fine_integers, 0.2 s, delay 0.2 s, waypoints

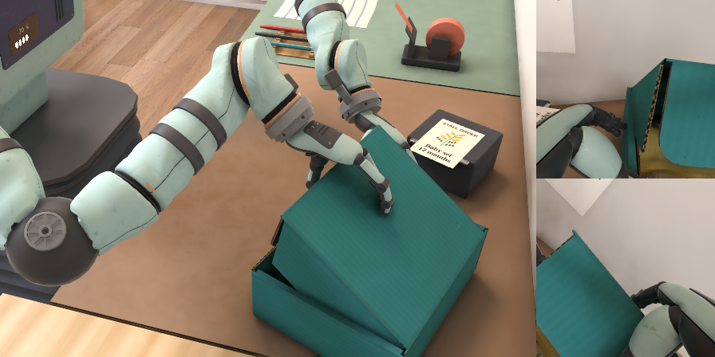R 592 -115 144, 24 -6 -97, 94 -21 25, 81, tips 13 -8 102, 17 90 104, 4 91 105. L 620 -4 79, -4 -77 -64, -100 -1 7, 72, tips 14 0 105, 18 -85 106, 3 -84 105. Base. Camera 657 -693 642, -22 74 -63, 96 28 0
59176,-11541,14398,22927,18323,2323,8060,1330,-783,10240,1718,8996,10387,385,9058,10538,61972,-355,7932,17196,-16457,7267,7179,1362,-18,10534,1768,-8464,10571,310,-8450,10526,0,0,0

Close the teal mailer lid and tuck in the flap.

59388,-11652,13989,22930,18325,2322,8060,1290,-557,10263,1733,8764,10461,304,8948,10507,61929,-397,7796,17113,-16530,7260,7096,950,70,10467,1865,-8080,10714,313,-8465,10526,51,69,0
